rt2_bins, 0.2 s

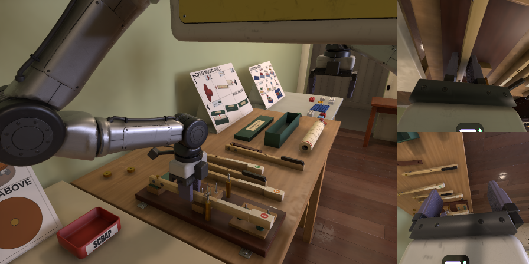R 517 24 270, 0 0 -100, 0 -100 0, 94. L 114 270 57, 0 0 -100, 100 0 0, 21. Camera -351 -65 455, 78 51 -37, 54 -84 -1

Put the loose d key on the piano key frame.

0 128 128 128 128 128 128 0 128 128 138 128 128 128 190
